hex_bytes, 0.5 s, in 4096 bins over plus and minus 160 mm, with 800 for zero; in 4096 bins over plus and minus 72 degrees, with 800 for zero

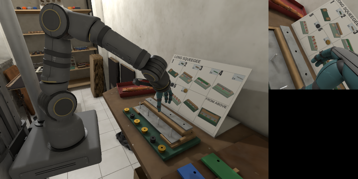R 108 303 515, 1 100 3, 59 -2 81, 64, tips 12 1 105, 18 77 106, 3 78 105. Base. Camera 1280, -2 40 91, 100 5 0

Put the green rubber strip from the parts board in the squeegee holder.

2685B87DF7F77F698232F800800800800800800800800800800800800
